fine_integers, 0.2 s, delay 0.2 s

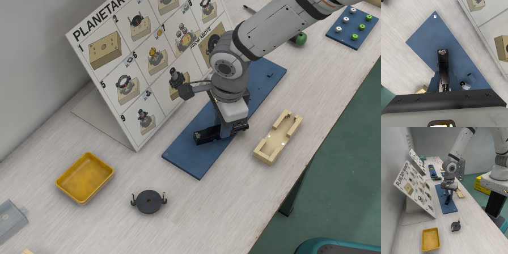R 533 -131 39, 0 0 -100, 49 -87 0, 22. Base. Camera 529 542 955, 6 -58 -81, -99 -15 3
53304,-13115,3887,-30400,-7894,-43,2187,0,0,0

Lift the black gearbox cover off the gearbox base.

53359,-13197,4677,-30120,-9129,-43,10,0,0,-1
